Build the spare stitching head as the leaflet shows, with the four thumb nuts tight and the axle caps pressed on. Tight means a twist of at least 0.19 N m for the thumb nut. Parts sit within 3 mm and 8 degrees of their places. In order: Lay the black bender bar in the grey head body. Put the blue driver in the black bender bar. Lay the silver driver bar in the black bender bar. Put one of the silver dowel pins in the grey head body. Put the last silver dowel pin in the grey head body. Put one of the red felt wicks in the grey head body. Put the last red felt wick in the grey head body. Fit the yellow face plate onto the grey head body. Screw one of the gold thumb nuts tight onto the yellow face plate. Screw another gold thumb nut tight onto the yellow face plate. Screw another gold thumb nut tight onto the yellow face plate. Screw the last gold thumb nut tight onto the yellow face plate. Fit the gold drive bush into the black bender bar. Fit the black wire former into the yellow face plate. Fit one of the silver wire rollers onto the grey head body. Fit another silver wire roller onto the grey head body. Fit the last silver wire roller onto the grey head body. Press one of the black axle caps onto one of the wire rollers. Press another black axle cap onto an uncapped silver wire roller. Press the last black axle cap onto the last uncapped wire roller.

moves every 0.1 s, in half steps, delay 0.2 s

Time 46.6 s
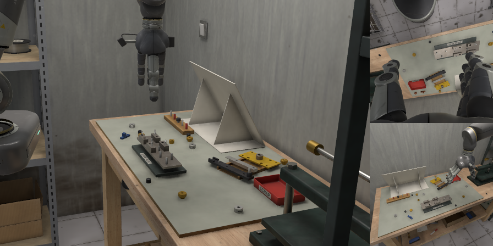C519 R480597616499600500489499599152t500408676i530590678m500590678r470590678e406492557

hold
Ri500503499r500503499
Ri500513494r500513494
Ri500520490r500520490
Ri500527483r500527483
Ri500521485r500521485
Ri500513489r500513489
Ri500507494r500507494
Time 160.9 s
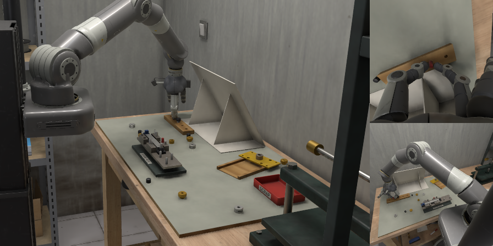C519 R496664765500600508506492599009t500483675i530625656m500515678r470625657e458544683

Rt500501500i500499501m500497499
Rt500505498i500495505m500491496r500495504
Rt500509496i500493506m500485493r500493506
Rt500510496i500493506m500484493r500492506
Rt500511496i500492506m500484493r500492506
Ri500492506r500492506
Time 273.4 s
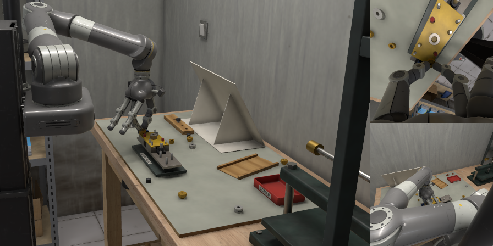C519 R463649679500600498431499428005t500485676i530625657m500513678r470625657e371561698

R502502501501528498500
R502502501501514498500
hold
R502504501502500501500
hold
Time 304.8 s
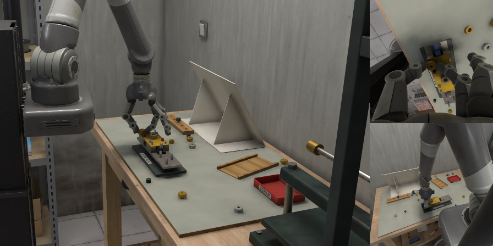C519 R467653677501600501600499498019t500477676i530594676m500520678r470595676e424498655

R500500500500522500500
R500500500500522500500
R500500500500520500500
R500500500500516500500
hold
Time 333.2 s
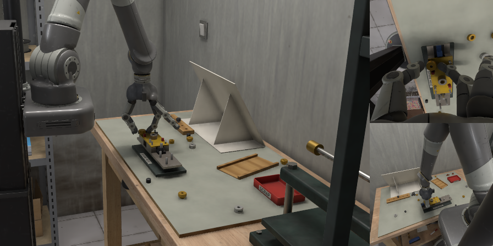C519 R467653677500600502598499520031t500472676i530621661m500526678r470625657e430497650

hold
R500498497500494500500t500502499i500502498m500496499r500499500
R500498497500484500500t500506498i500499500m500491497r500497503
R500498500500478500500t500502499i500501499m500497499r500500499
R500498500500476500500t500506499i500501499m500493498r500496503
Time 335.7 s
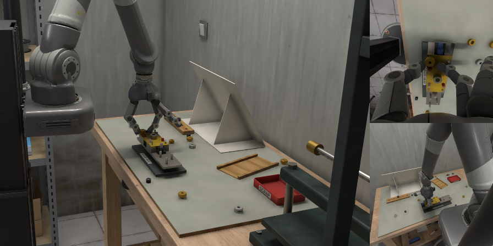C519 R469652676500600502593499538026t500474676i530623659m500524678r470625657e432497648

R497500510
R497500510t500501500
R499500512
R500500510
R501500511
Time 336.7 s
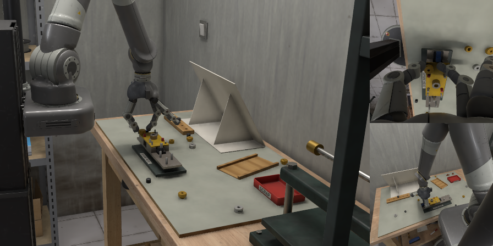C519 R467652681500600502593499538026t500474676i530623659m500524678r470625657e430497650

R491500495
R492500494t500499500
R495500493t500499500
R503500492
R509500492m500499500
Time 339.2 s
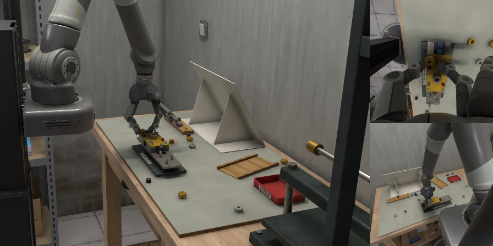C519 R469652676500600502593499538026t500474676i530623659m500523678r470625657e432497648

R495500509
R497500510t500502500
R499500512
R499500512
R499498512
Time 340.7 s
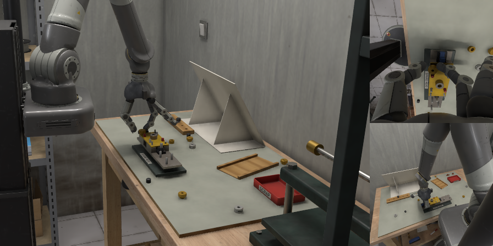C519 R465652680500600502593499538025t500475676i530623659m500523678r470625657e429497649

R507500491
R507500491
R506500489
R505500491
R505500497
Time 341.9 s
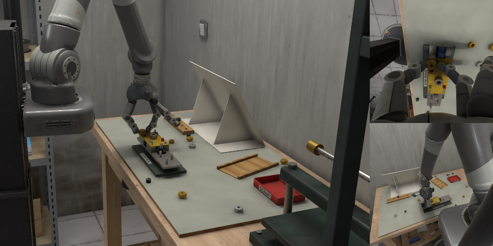C519 R467652677500600502593499538025t500475676i530623659m500523678r470624657e431497648

Rt500502499i500502498m500498499r500501500
Rt500505498i500499500m500493498r500498502
Rt500509497i500496504m500487496r500495504
R500500500500502500500t500509497i500493506m500487496r500492506
R500498500500510500500t500509497i500493505m500487496r500492506
R500498500500522500500i500493505r500492506
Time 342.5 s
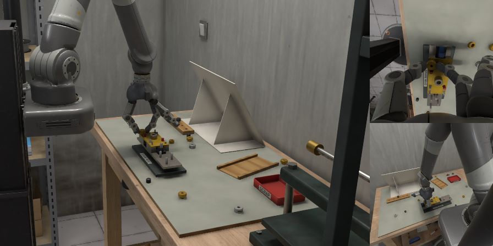C519 R467652677500600502593499538019t500477675i530618663m500520677r470620660e431497648

R500500500500536500500i500493505r500492505
R500500500500548500500t500509497i500493505r500492505
R500498500500552500500r500492505
R500498500500546500500i500499501r500493504
R500500500500532500500i500501499r500493504
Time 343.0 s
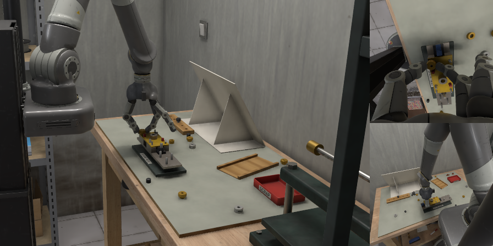C519 R467652677500600502600500506019t500477675i530608671m500520677r470608669e428497650

R500500500500518500500r500494504
Rr500495503
Rr500494503
hold
R500498500500500500500
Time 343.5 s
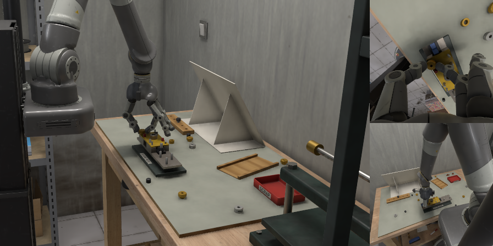C519 R466652677501600502599500485019t500478675i530603673m500520677r470599674e427497651

Rt500505498i500503498m500492497r500499500
Rt500501500i500501500m500499500r500501499
Rt500499500m500501500r500502499
Rt500497500m500502500
Ri500500501
Rt500499500i500498501
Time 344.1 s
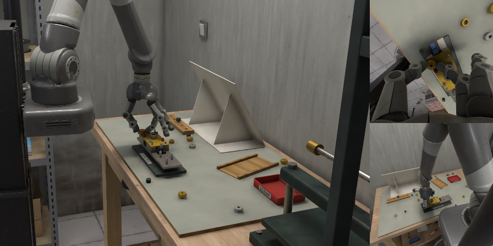C519 R466652677501600502599500485022t500476676i530603673m500522678r470596675e427497651

R500500500500496500500i500503498m500501500r500505498
R500500500500486500500t500499500i500513491r500516491
R500500500500474500500i500518488m500502500r500520488
R501500498500460500500i500516488r500518488
R501500498500448500500i500510492r500512491
R500500500500438500500i500505495r500507494
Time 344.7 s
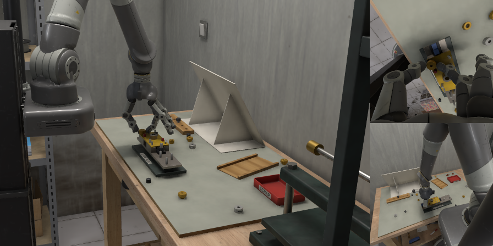C519 R467652677500600502600500500026t500474676i530617664m500524678r470614665e429497650

R500500500500434500500r500504496
R500500500500438500500i500503497
R500500500500450500500i500503497r500502499
R500500500500464500500i500503497
R500500500500478500500i500503497
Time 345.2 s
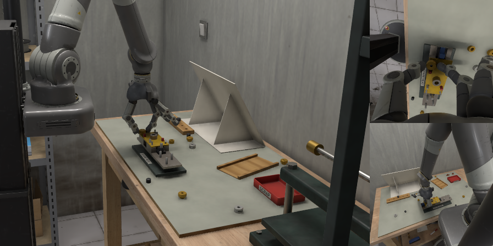C519 R468652678500600501583499556027t500474676i530620661m500524678r470624657e432497647

Ri500503497
Ri500503497
R498500499500500500500i500503497
Ri500504497
Rt500504500i500508493m500496500
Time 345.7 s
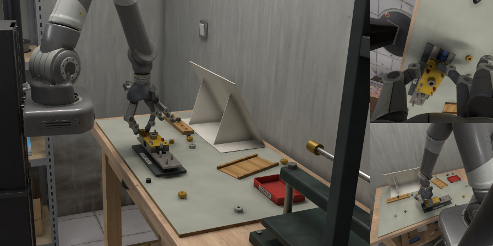C519 R468652678500600501574499567027t500474676i530617664m500524678r470625657e433497646

R501500498
Rm500496500
Rm500496499r500499501
R500500500t500505498i500500499m500491497r500496503
Rt500508497i500496503m500486495r500492507
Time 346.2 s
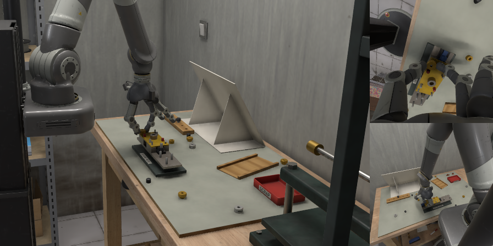C519 R468652678500600501574499567022t500477676i530621661m500522678r470625657e433497646

R500500500500504500500t500508497i500493505m500487495r500493506
R500500500500514500500t500509497i500494504m500487495r500492506
R500500500500526500500i500497502r500492506
R500500500500540500500r500492506
R500500500500554500500i500502499r500492505
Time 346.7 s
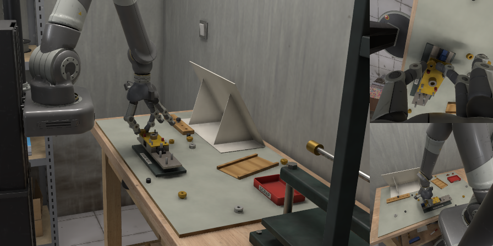C519 R468652678500600501581499559019t500477675i530606671m500520677r470613666e433497647

R500500500500564500500
R500500500500566500500
R500500500500560500500r500496502
R500500500500550500500r500495503
R500500500500536500500
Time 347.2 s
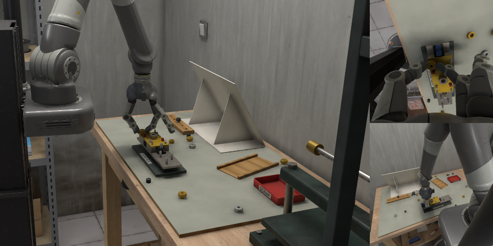C519 R467652677500600501600500510019t500478675i530608670m500520677r470605672e430497649

R500500500500522500500r500496502
R500500500500510500500
hold
Rr500498501
hold
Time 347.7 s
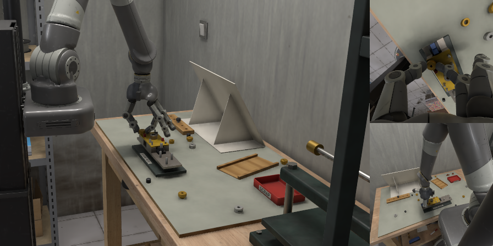C519 R466652677500600501599500485021t500477676i530608670m500521678r470598675e428497651

Rt500505499m500492498r500499500
Rt500501500m500499500r500501500
Rt500499500m500501500
Rt500498500m500502500
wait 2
R501500498500496500500
R501500498501486498500
R500500500501474498500
R498500499500460500500
R498500499500446500500
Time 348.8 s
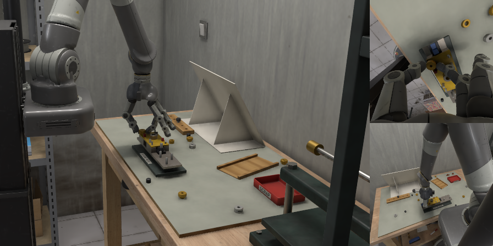C519 R467653677501600502600499492024t500475676i530608670m500522678r470599675e429497650

R500498500500436500500i500505497m500501500r500507495
R500498500500434500500
R500500500500440500500t500499500i500505496r500508495
R501500498500450500500i500506495m500501500r500513492
R500500500500464500500i500510492r500514491
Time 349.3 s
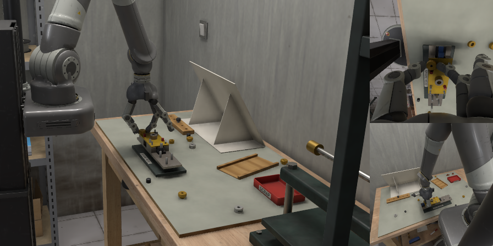C519 R467652678500600502588499547025t500475676i530611668m500523678r470604672e432497647

R500500500500478500500t500499500i500510492r500513490
R500500500500490500500r500509493
Ri500505496
Ri500505496
Ri500505496r500505496
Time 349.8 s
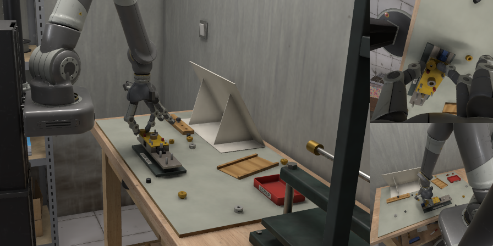C519 R468652678500600502574499567027t500474676i530616664m500524678r470620661e434497646

Rt500502500i500506494m500499500
Rt500503499i500504496m500496499r500501498
Rt500501500i500504496m500499500r500501499
Rt500501500i500504496m500498500
Rt500505499i500503498m500493498r500497503
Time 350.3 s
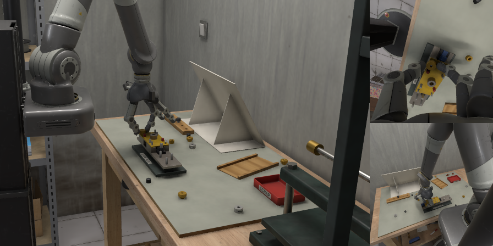C519 R468652678500600502574499567024t500475675i530620661m500522678r470623658e434497646

Rt500509498i500498501m500487496r500493506
R500500500500504500500t500509497i500494505m500487495r500493506
R500498500500514500500t500509497i500492506m500486495r500492506
R500498500500526500500i500492506r500492506
R500500500500540500500i500492506r500492506
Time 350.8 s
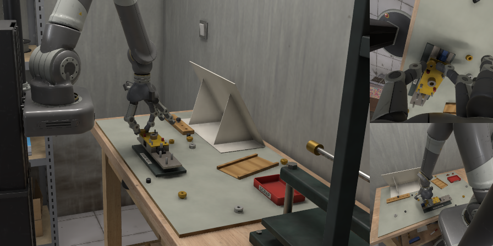C519 R468652678500600502576499565020t500477675i530617664m500520677r470618663e434497646

R500500500500554500500i500492505r500492505
R500498500500564500500t500509497i500495503r500492505
R500498500500566500500r500492504
R500500500500560500500i500496502r500492504
R500500500500550500500r500493504
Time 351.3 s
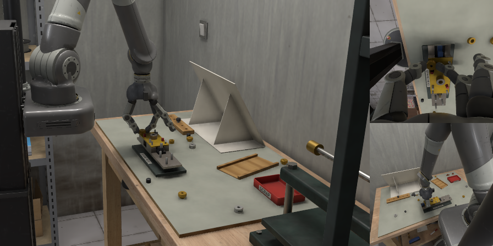C519 R467652677500600502599499516020t500477675i530606671m500520677r470604672e430497649

R500498500500536500500i500495502r500493503
R500498500500522500500i500496502
R500500500500510500500i500496502
Ri500495502
hold
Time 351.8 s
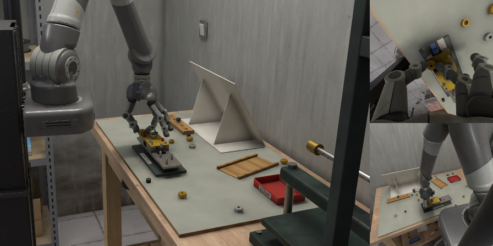C519 R466652677501600502599500485020t500477675i530600674m500520677r470595676e428497651

hold
Rt500506498m500492497
Rt500501500i500501500m500499500
Rt500499500i500502499m500501500
Rt500498500m500502500
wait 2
R500500500500496500500
R498500499500486500500
R501500498500474500500
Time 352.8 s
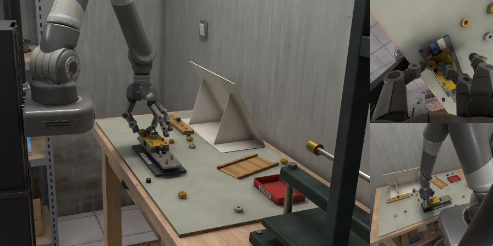C519 R466652677501600502599499485024t500475676i530597675m500523677r470595676e428497651

R501498498500460500500
R500498500500448500500i500502500r500502499
R500500500500438500500
R500500500500434500500t500499500i500512494r500513493
R500500500500438500500i500515491m500501500r500520489
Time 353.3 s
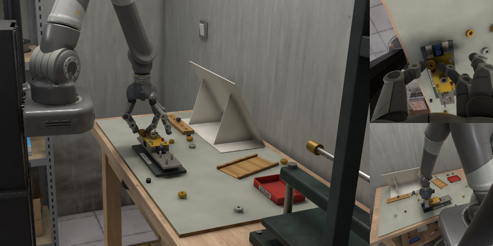C519 R467652677500600502599499516025t500475676i530598675m500523677r470595676e430497649

R498500499500450500500i500512492
R498500499500464500500i500510493r500512492
R500500500500478500500i500510492r500508493
R500500500500490500500i500509493r500507494
Rr500506495
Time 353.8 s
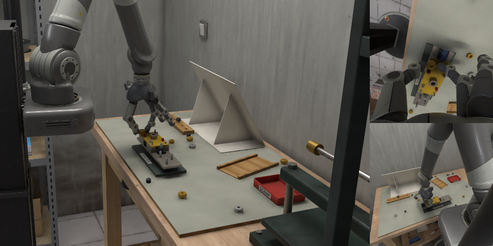C519 R468652678500600502577499564026t500474676i530614666m500524678r470616665e434497646

Ri500505496r500504497
Ri500504497
Rt500504500m500496500r500501499
hold
Rt500501500m500501500
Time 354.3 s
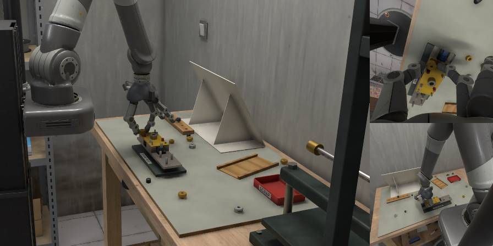C519 R468652678500600502574499567026t500474676i530623658m500524678r470624657e434497646

Rt500502499i500500499m500496499r500499501
Rt500505498i500497503m500490497r500494505
Rt500508497i500493506m500486495r500493506
R500500500500504500500i500492506r500492506
R500498500500514500500t500509498i500491507m500487496r500492506
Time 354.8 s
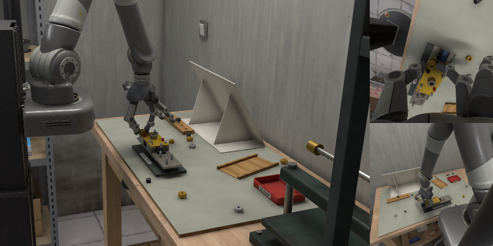C519 R468652678500600502574499567020t500477675i530620661m500520677r470621660e434497646

R500498500500526500500i500493505m500488496r500492506
R500500500500542500500t500509497i500494504r500492505
R500500500500554500500r500492505
R500500500500564500500i500496502r500492505e480502515
R500500500500566500500i500496502r500492505e479502517
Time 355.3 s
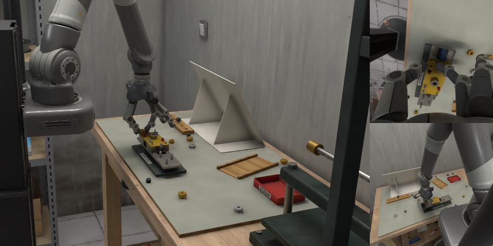C519 R467652678500600502586499550019t500478675i530609669m500520677r470610668e433497647

R500500500500560500500i500495503r500492504e484502513
R501500498500552500500i500494503m500487495r500494503e489500511
R501500498500538500500r500495502e491500508
R500500500500524500500
Ri500497501r500497501
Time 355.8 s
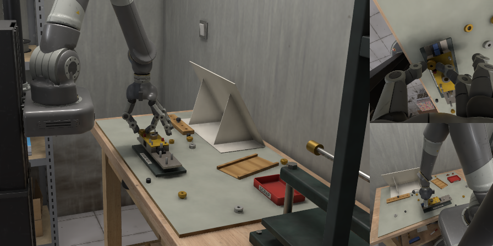C519 R466652677501600501600500491019t500478675i530601674m500520677r470598675e428497651

Ri500496501
hold
hold
Rt500505498m500492497
Rt500501500i500501500m500499500
Rt500499500m500501500
Rt500498500m500502500
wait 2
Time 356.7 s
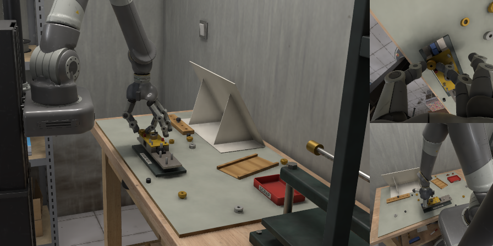C519 R466652677501600501599500484022t500476676i530596675m500522678r470594676e428497651

R500500500500496500500t500499500
R500500500500486500500
R500500500500472500500
R501500498500456500500
R501500498500444500500
R500500500500434500500
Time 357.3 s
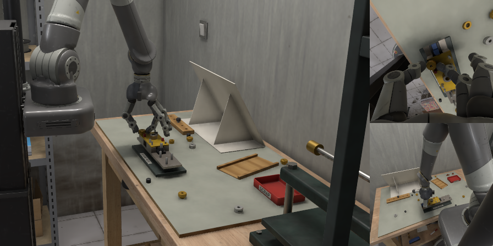C519 R467653677501600501600499500024t500475676i530596676m500523677r470594676e429497650

R500500500500430500500
R500498500500436500500i500512494m500501500r500513494
R500498500500446500500t500499500i500517490r500517491
R498500499500462500500i500516490r500516491
R500500500500476500500i500510493r500511493
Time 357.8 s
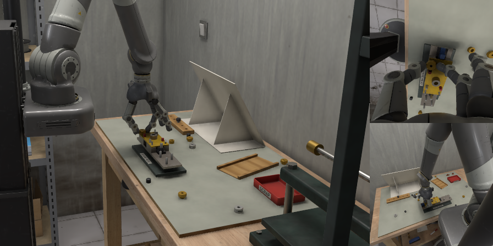C519 R468652678500600501581499558025t500475676i530603673m500523677r470602673e433497646

R500500500500490500500i500509493m500501500r500510492
R500500500500498500500i500509494r500509493
Ri500507494r500508494
Ri500505496r500505496
Rt500504500m500496500r500503497
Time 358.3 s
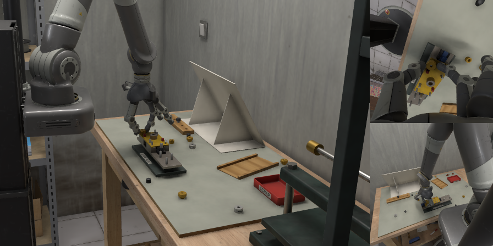C519 R468652678500600501571499571027t500474676i530621660m500524678r470620661e434497646

hold
Rt500504500r500503497
Rt500502499i500499501m500498499r500503497
Rt500505498i500494505m500492497r500500499
Rt500508497i500493506m500487495r500496503
R500500500500504500500i500492506r500494505
